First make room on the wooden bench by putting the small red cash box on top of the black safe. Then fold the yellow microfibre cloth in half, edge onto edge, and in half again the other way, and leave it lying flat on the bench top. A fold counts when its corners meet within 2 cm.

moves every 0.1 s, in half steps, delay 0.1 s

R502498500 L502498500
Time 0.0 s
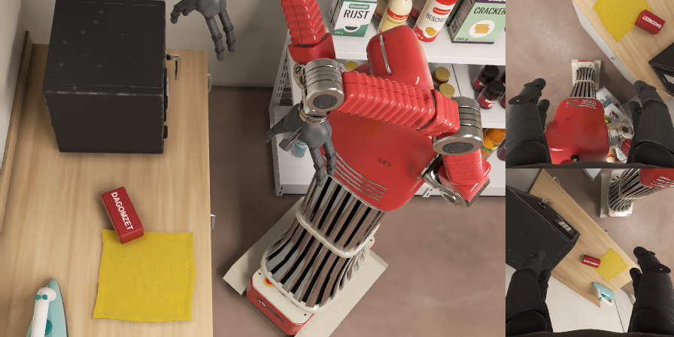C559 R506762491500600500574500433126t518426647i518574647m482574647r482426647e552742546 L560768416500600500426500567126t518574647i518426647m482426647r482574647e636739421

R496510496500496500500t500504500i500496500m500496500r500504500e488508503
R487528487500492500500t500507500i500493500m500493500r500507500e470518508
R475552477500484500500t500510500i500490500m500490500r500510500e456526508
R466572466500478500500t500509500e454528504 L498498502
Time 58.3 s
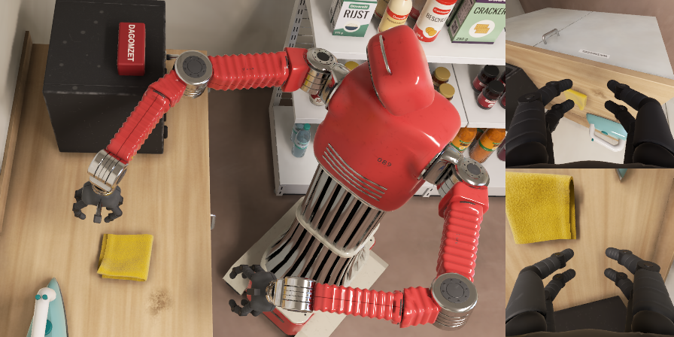C559 R444869426479598500402479500046t518469646i518531646m482531646r482468646e501805495 L539866375453582532501537407051t518533647i518467646m482467647r482533647e648804351

L502496502
hold
hold
hold
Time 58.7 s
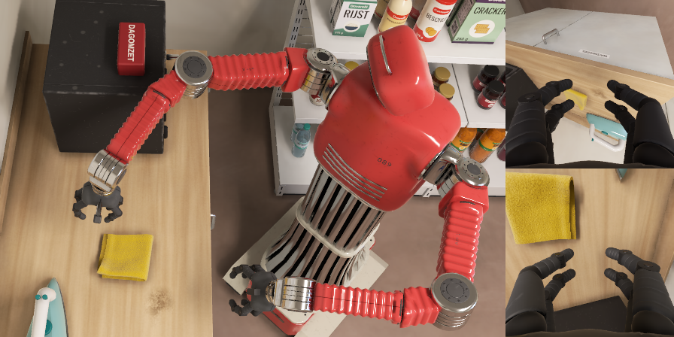C559 R444869426479598500402479500046t518469646i518531646m482531646r482468646e501805495 L539866375453582532501537407051t518533647i518467646m482467647r482533647e648804351

hold
hold
hold
hold
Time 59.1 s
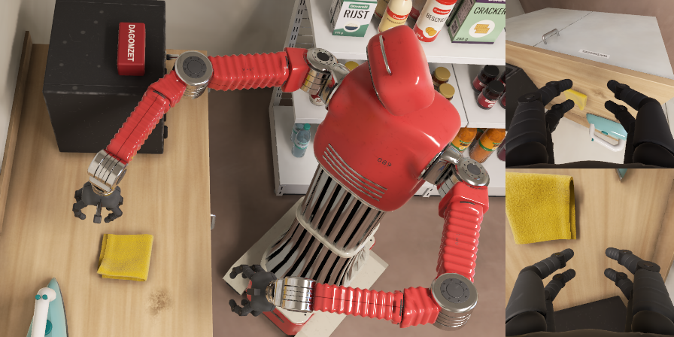C559 R444869426479598500402479500046t518469646i518531646m482531646r482468646e501805495 L539866375453582532501537407051t518533647i518467646m482467647r482533647e648804351

done
